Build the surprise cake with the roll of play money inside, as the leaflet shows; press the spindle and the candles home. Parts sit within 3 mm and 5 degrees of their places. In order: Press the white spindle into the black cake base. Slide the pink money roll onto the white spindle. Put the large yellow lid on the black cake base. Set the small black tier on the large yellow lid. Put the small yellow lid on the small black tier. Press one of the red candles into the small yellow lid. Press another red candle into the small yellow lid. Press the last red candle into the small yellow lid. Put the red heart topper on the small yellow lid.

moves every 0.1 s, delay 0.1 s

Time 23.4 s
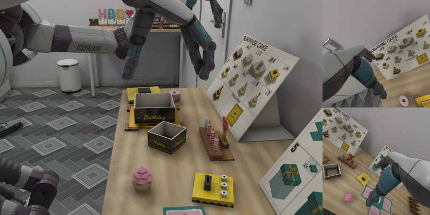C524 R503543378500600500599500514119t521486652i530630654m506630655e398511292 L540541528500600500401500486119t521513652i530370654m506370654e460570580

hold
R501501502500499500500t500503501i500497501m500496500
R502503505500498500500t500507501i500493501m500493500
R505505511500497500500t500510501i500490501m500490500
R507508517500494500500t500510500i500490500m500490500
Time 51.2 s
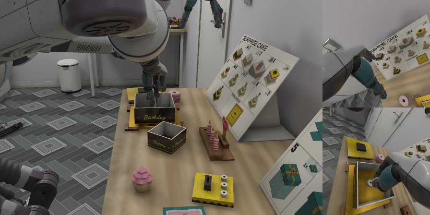C524 R495601484500600500545500589000t522543652i524570654m509556579e480507352 L540541528500600500401500486119t521513652i530370654m506370654e460569580

hold
hold
hold
R499500500
R499501500
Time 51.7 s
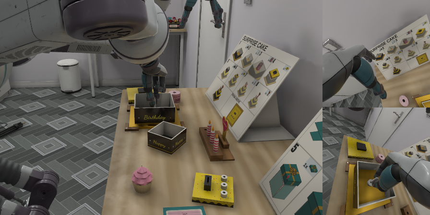C524 R495602484500600500545500589000t522543652i524570654m509556579e480508352 L540541528500600500401500486119t521513652i530370654m506370654e460570580

hold
R500502500
R500502500
R500502500
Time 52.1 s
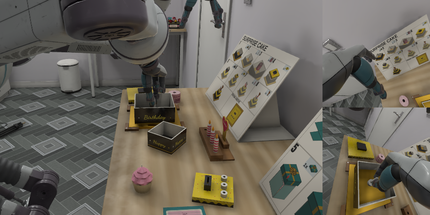C524 R495602484500600500545500589000t522543652i524570654m509556579e480508352 L540541528500600500401500486119t521513652i530370654m506370654e460570580

R500502500
R500503500
R500503500
R500503500
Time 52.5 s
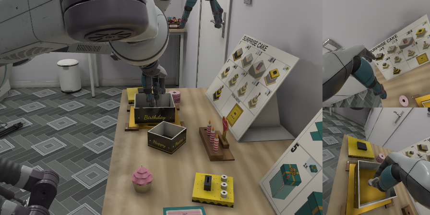C524 R495603484500600500545500589000t522543652i524570654m509556579e481509352 L540541528500600500401500486119t521513652i530370654m506370654e460570580

R500503500
R500504500
R500503500
R500503500
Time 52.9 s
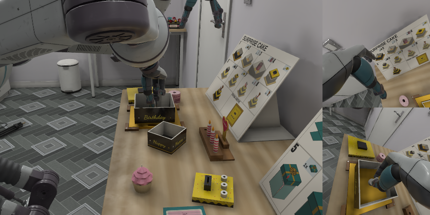C524 R495605484500600500545500589000t522543652i524570654m509556579e481510352 L540541528500600500401500486119t521513652i530370654m506370654e460570580

hold
R500503500
hold
hold
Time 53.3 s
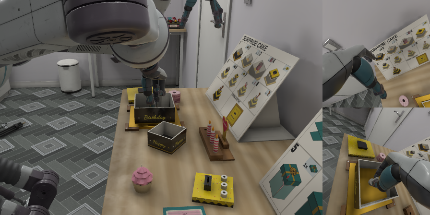C524 R495605484500600500545500589000t522544652i524570654m509556579e481510352 L540541528500600500401500486119t521513652i530370654m506370654e460570580

R499503499t504517495i503483494
Rt504520493i503480492
R499504499i504479492
R499505500t505520493
R499505499
R499506499
hold
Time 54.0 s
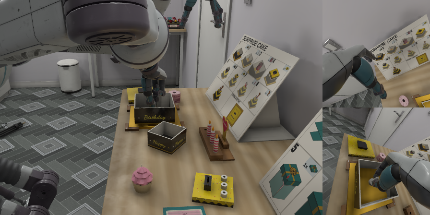C524 R495605484501600500545499589000t522545652i526570655m509556579e481510352 L540541528500600500401500486119t521513652i530370654m506370654e460570580

R498507499
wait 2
R499506500t505518494i502480492
Rt504515495i501483493
R499505500t505514496i501485494
R499503499t505512496i502486495
R500502499t505511497i502487496
R500500500i502488496
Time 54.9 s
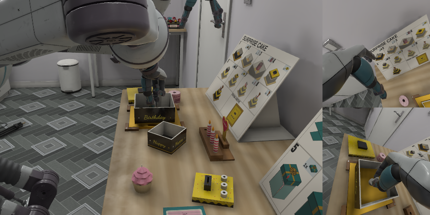C524 R495605484500600500545500589000t522544652i524570655m509556579e481510352 L540541528500600500401500486119t521513652i530370654m506370654e460570580

R500499500t504510497
R500498500i502489496
Rt504510497
R500498500
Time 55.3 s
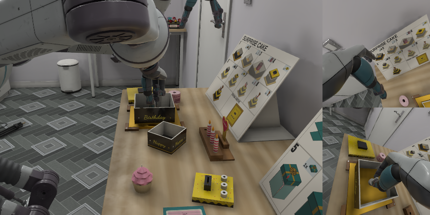C524 R495605484500600500545500589000t523544652i525570655m509556579e481509352 L540541528500600500401500486119t521513652i530370654m506370654e460570580

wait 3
R500500500t501505499i500495499
R500501500t499500500i500499500
R500501500t500499500i500501500
hold
Rt501499500
Ri500501500
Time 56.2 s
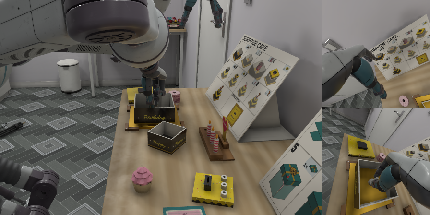C524 R495605484500600500545500589002t523541653i525572655m509556579e481509352 L540541528500600500401500486119t521513652i530370654m506370654e460570580

Rt501495500i500505500m500500501
Rt500493500i499510499m500501504
Rt499494500i499508499m500498509
Rt499498500i499504500m500498509
Ri499501501m500499508 Lt500499500i500501500m500502500
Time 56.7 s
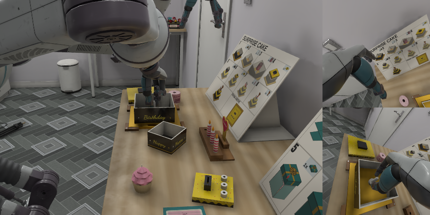C524 R495605484500600500545500589013t522535653i524581654m509554587e481509352 L540541528500600500401500486119t521513652i530370654m506370654e460570580

R500497500m500500503 L499502500500501500500t500495501i500505501m500505500e497499504
R500493500t499500500m499500503 L497505500500503500500t500492501i500508501m500508500e493498510
R500486500 L494509499500506500500t500490501i500509501m500510500e488498516
R500479500m500500502 L492514498500509500500t500490500i500510500m500511500e483499521
